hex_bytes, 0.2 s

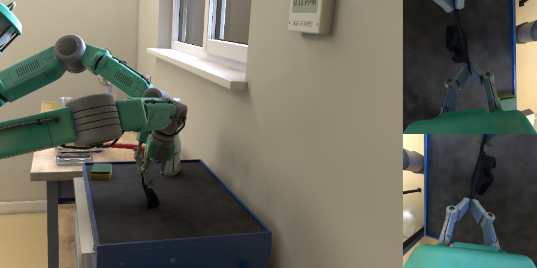R -120 455 1292, -23 96 13, 94 19 27, 3. L -152 456 1401, -13 96 -23, -94 -19 -27, 4. Base. Camera 1506, 1 23 97, 100 -6 0

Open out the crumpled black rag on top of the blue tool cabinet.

7CA72F92386A7F6815FFB7CD8CA92278D8007ECF38800800800
